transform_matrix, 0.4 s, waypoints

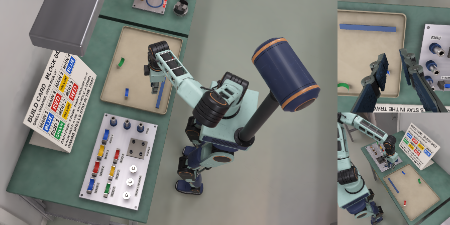R 348 -3 195, 0 1 -100, -33 94 1, 26. Base. Camera 256 789 1641, 0 -43 -90, -97 -21 10
matrix: -0.945 -0.328 0.002 0.348 -0.328 0.945 0.008 -0.003 -0.004 0.007 -1.000 0.195; gripper: 0.026
base: 0.000 0.000 0.000

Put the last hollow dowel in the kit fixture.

matrix: -0.945 -0.327 0.006 0.347 -0.327 0.945 0.005 -0.013 -0.007 0.003 -1.000 0.180
base: 0.000 -0.001 -0.001
